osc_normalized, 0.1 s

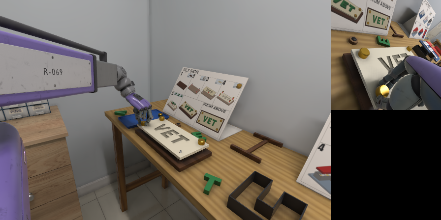R 550 373 66, 1 0 -100, 50 -87 1, 18, tips 13 30 122, 24 62 123, 6 64 122, -8 29 64, -17 31 57. Base. Camera 186 -230 391, 59 73 -36, 78 -62 2

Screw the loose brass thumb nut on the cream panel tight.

[0.001, -0.002, -0.005, -0.003, 0.000, -0.006, 0.89, 0.001, -0.027, 0.006, 0.000, 0.017, 0.000, 0.000, 0.020, 0.000, -0.004, -0.002, 0.011, -0.010, 0.000, -0.005, 0.000, 0.000, 0.000]
